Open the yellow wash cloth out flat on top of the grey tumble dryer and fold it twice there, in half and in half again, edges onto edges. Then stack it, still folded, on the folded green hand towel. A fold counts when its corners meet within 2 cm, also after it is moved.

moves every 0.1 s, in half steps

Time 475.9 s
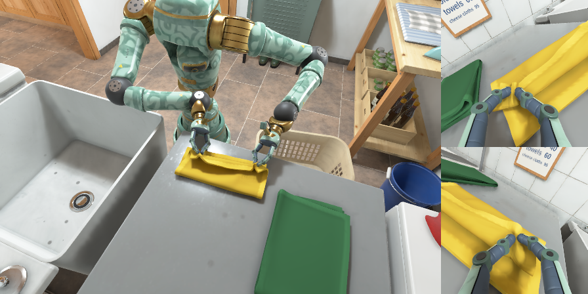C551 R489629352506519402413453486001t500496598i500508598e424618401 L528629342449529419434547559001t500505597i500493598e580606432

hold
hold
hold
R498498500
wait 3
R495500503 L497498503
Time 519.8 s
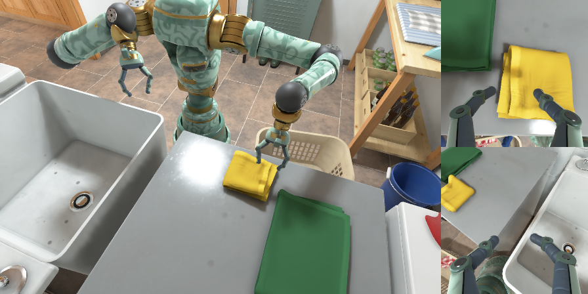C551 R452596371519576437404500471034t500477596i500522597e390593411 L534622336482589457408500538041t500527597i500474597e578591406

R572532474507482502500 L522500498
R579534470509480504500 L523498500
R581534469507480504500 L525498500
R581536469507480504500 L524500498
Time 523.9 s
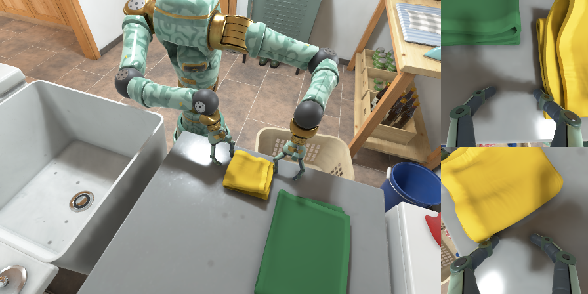C551 R507636350532587462423500436034t500477596i500522597e437605395 L548636338481589458409500540041t500526597i500474597e580598415

hold
hold
L497498505
R500498502 L496498507
R499496502 L500496506
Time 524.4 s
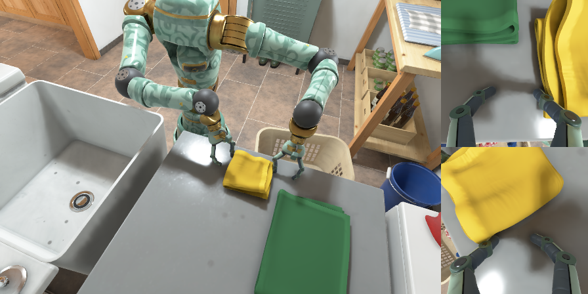C551 R507636350532587462423500436034t500477596i500522597e437605395 L548636339481589458409500540041t500526597i500474597e580598415

R493492506 L502492501
R482484511 L505482497
R470474514 L506472492
R461462518 L500460492
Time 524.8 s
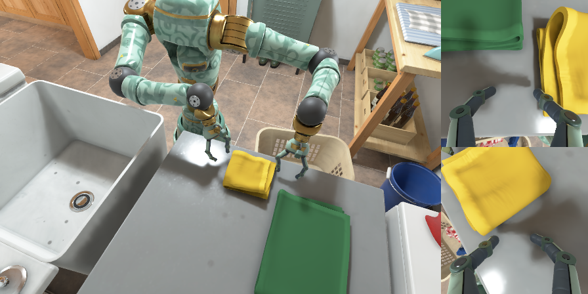C551 R503631351532587462423500436034t500477596i500522597e433605395 L549632337481589458409500540041t500526597i500474597e580598414

R456452521498500499500 L488454495
R449444527490502494500 L475460498498498500500
R442442531484504487500e427490512 L464468503
R436442533482504484500 L454476505500498500500
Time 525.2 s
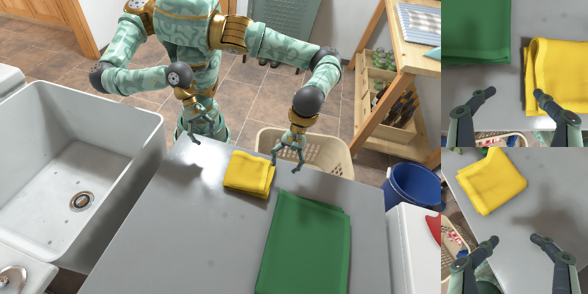C551 R491619357537581454422500438034t500477596i500522597e420602396 L543624336482588457408500539041t500526597i500474597e580595411

R436444533480502485500 L450480506500496500500
R447454528482502486500 L458484506
R462468522487502489500 L473490507
R481484513 L487494505
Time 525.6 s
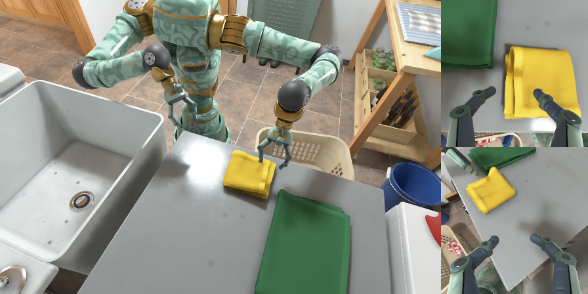C551 R481611362543571444421500439034t500477596i500522597e406603402 L535622337482588457407500538041t500526597i500474597e579592407

L495496503
hold
R500498502
L499500502500500502500
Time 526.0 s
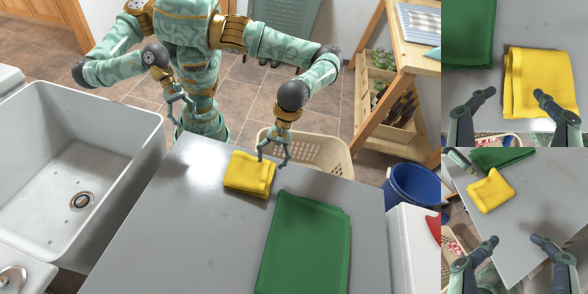C551 R481610362543571444421500439034t500477596i500522597e406603402 L535622337482588457408500538041t500526597i500474597e579592407

L498510499504498507500
L499522496508494515500
L499534494514492523500
L496540493517492527500
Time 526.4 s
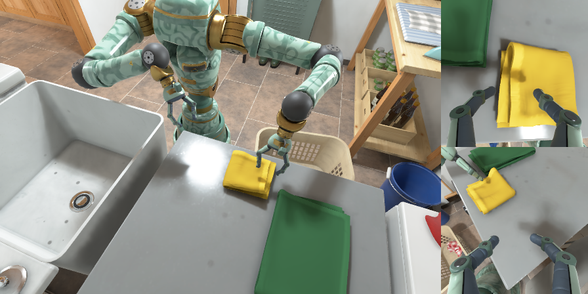C551 R481610362543571444421500439034t500477596i500522597e406603402 L534628336472589463407484533041t500526597i500474597e578592407

L497534495511494518500
L500524498504498509500
L500518502503500503500
L499516504
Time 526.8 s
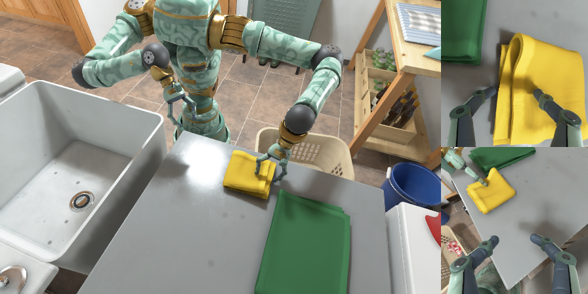C551 R481610362543571444421500439034t500477596i500522597e406603402 L534634335467588467408477531041t500526597i500474597e578591405

L499512502
L499508502
hold
hold
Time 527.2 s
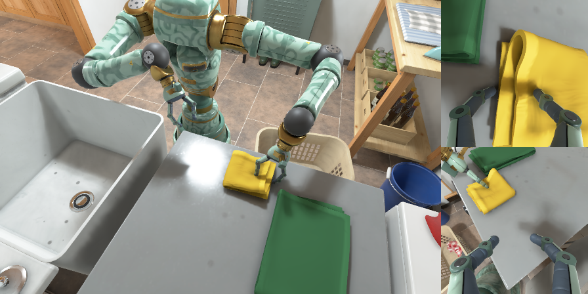C551 R481610362543571444421500439034t500477596i500522597e406603402 L534635335467588466408477531041t500527597i500475596e578591405

L497502503502500508500t500495500i500505501
L495502505504500516500
L493502506506500515500t500495500
L493502504505500513500t500495500i500505501
